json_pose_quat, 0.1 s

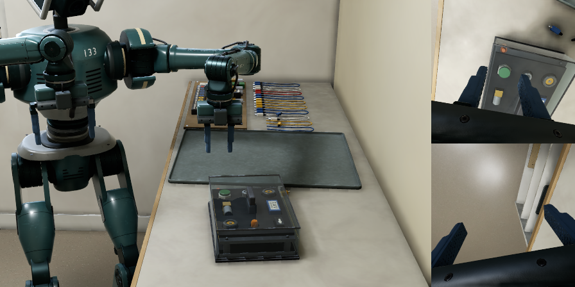R 465 -64 268, 0 0 -100, 0 100 0, 110. L 449 320 178, -1 0 -100, 29 96 -1, 45. Base. Camera 1821 -211 772, -87 33 -37, 35 94 0
{"right": {"position": [0.465, -0.064, 0.268], "rotation": [0.000, 0.000, -1.000, 0.000], "gripper": 0.110}, "left": {"position": [0.449, 0.320, 0.178], "rotation": [0.003, -0.147, -0.989, 0.002], "gripper": 0.045}, "base": [0.000, 0.000, 0.000]}

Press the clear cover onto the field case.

{"done": true}
